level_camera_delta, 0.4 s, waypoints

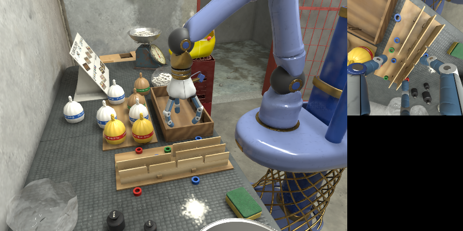R 20 440 684, 1 100 1, 22 1 -97, 77, tips 0 -52 147, 38 22 147, -38 22 147. Base. Camera 632, -1 53 85, 100 1 0

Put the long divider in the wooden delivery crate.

R468557429499499501465t500517500i483490500m517490500 B500500500
